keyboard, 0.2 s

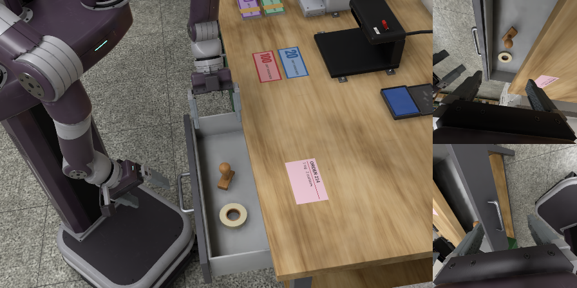R -256 960 691, 50 84 19, -84 53 -12, 94. L -75 852 822, 8 83 -55, 99 -1 13, 94. Camera 1771, -7 75 66, 100 9 0

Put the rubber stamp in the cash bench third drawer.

esc
